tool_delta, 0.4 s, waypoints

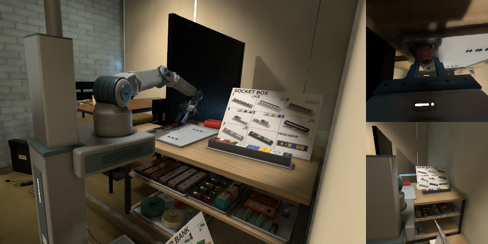R -4 288 1285, -44 70 -56, 78 0 -62, 39. Base. Camera 323, 1 22 97, 100 -5 0

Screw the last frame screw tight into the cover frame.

R446527470500510500500
